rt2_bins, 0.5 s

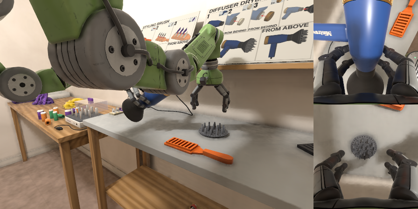R 631 -161 125, 16 3 -99, -14 99 0, 99, tips 19 -58 147, 18 58 147, -18 58 147, -18 -58 147. L 534 81 150, 48 -44 -76, -87 -37 -33, 68, tips 19 43 146, 18 -42 146, -18 -33 146, -18 35 146. Base. Camera -17 -416 293, 76 61 -22, 62 -78 -4

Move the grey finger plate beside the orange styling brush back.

0 135 124 119 128 125 137 53 128 128 128 128 128 128 128 128 128 128 128 128 124 147 124 191 137 111 146 128 128 128 128 128 128 128 128 128 128 128 128 128 128 128
